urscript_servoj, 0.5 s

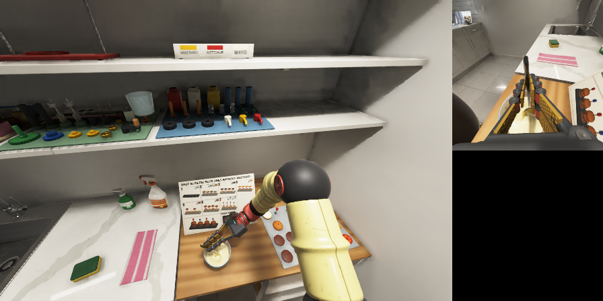R joints -3 15 35 107 59 75 21, 378 248 131, -39 82 -42, 90 44 0, 9. Torso joints 256. Base. Camera 65 188 866, 82 -3 -57, -4 -100 0
servoj([-0.0459, 0.2651, 0.6054, 1.8747, 1.0378, 1.3144, 0.3714])
rq_move(238)
set_torso([0.256])
set_base([0.000, 0.000, 0.0000])

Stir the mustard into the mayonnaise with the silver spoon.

servoj([-0.0804, 0.2103, 0.6347, 1.9479, 1.0862, 1.2807, 0.3329])
rq_move(255)
